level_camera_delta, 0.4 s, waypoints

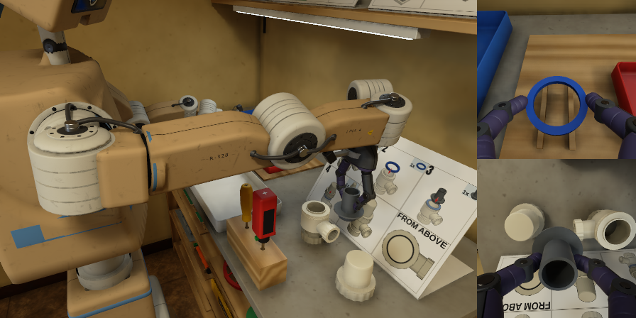R 245 432 618, 0 100 0, -33 0 94, 28, tips 0 -21 145, 0 23 146. L 42 565 1264, 70 62 36, 46 0 -89, 63, tips 0 40 146, 0 -40 146. Base. Camera 624, -1 47 88, 100 1 0

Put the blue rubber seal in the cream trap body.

R500500500500500500485t500528487i500459477 L532443360500527499485t500490499i500515498 B500500500
